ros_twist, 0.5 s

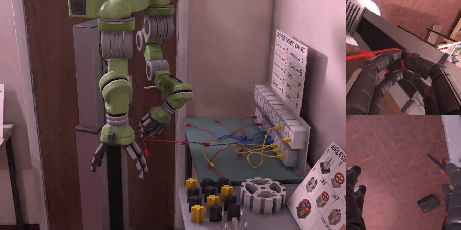R 297 -617 297, 0 0 -100, 100 7 0, 126, tips 18 -74 147, 18 74 147, -18 74 147, -18 -74 147. L 121 -66 158, -64 -18 -74, -58 -52 63, 0, tips 18 1 146, 18 -7 148, -18 -4 146, -18 3 147. Base. Camera 847 -1629 918, -33 87 -37, 93 36 1

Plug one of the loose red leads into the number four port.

right_twist: {linear: {x: 0.000, y: 0.000, z: 0.000}, angular: {x: 0.00, y: 0.00, z: 0.00}}
right_gripper: {position: 0.126}
right_thumb: {thumb_x: 0.000, thumb_y: 0.000, thumb_z: 0.000}
right_index: {index_x: 0.000, index_y: 0.000, index_z: 0.000}
right_middle: {middle_x: 0.000, middle_y: 0.000, middle_z: 0.000}
right_ring: {ring_x: 0.000, ring_y: 0.000, ring_z: 0.000}
left_twist: {linear: {x: 0.000, y: 0.000, z: 0.000}, angular: {x: 0.00, y: 0.00, z: 0.00}}
left_gripper: {position: 0.000}
left_thumb: {thumb_x: 0.000, thumb_y: 0.000, thumb_z: 0.000}
left_index: {index_x: 0.000, index_y: 0.000, index_z: 0.000}
left_middle: {middle_x: 0.000, middle_y: 0.000, middle_z: 0.000}
left_ring: {ring_x: 0.000, ring_y: 0.000, ring_z: 0.000}
cmd_vel: {linear: {x: 0.000, y: 0.000}, angular: {z: 0.000}}
